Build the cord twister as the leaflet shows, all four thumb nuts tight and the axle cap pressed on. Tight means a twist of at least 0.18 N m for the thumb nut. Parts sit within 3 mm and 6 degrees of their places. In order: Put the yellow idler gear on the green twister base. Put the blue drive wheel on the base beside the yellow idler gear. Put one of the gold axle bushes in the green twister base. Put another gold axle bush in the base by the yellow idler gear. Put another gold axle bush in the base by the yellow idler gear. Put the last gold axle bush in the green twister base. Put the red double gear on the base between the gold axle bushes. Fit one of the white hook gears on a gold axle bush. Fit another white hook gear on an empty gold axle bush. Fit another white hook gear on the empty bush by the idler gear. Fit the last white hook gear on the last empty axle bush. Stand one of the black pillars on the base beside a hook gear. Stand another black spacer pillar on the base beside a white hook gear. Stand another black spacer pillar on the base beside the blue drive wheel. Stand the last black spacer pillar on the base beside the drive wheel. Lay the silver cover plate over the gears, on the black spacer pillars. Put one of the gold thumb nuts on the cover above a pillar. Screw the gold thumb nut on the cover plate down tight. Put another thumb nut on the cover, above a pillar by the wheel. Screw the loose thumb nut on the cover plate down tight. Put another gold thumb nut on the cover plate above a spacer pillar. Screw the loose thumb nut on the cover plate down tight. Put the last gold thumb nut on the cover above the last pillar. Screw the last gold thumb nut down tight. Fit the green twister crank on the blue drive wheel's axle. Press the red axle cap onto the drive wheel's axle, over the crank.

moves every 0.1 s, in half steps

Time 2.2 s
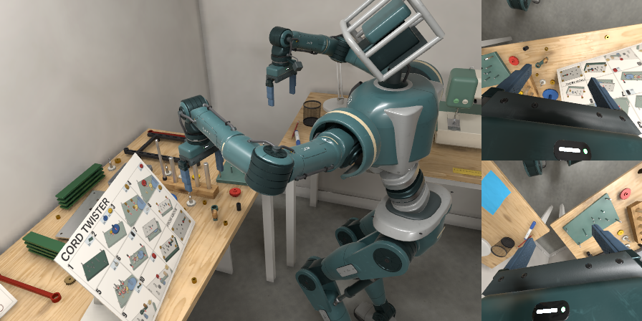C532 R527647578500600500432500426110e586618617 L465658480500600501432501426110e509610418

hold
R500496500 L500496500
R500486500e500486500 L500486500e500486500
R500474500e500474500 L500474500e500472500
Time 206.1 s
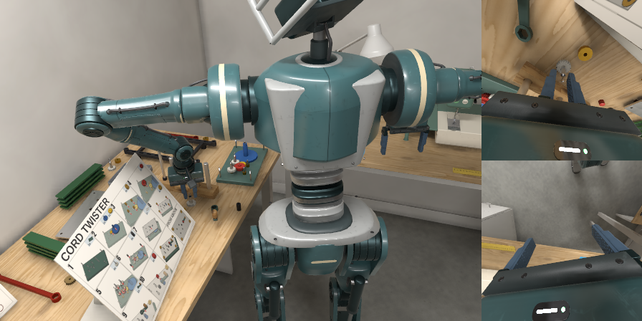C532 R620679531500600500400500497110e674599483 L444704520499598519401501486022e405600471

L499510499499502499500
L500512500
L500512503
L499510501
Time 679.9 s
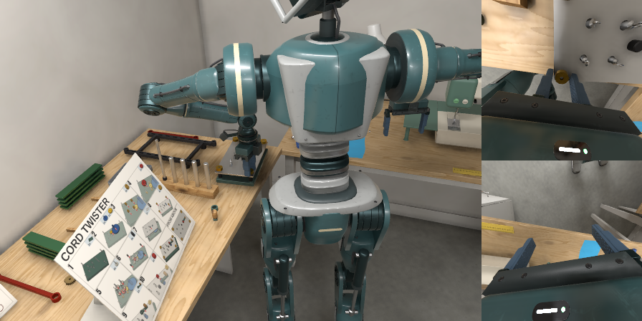C532 R628675553500600500400500497110e682594505 L495699543501600498534501594033e427617529

L500500500500396500500e498516483
L501500501501398501500e499516484
L500502500501398501500e499516484
L500502500500398500500
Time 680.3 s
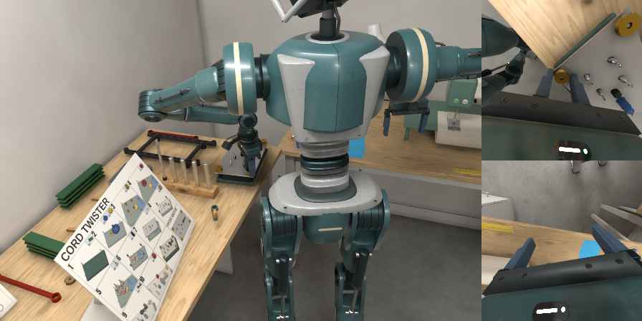C532 R628675553500600500400500497110e682594506 L496699543501600499458501591033e427620525

L500500500500396500500
L500500500500396500500
L500500500500398500500
L500500500500398500500
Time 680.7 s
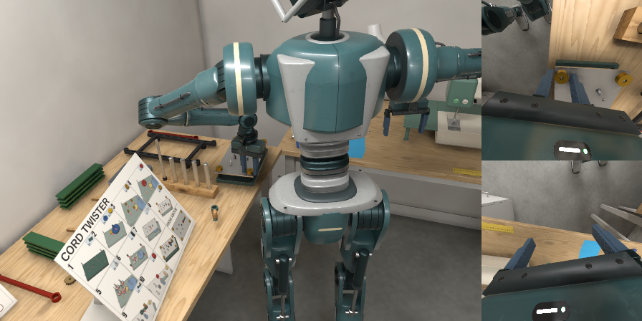C532 R628675553500600500400500497110e682594505 L496699543501600500406501534033e427624521

L500500500500396500500e500512489
L500500500500398500500e500510489
L500500500500402500500e501512486
L500500500500418500500
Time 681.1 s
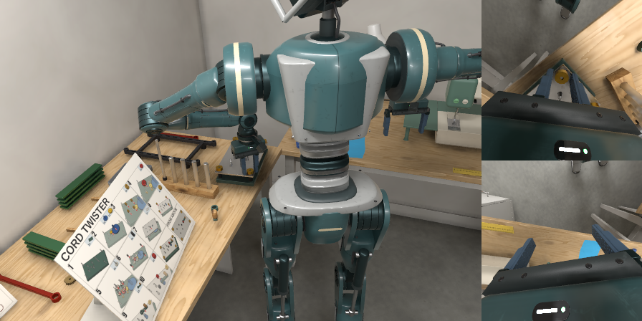C532 R628675553500600500400500497110e682594505 L496699544500600500408501460033e427627518

L500500500501440501500
L500500500501468501500
L501500501500490500500
hold
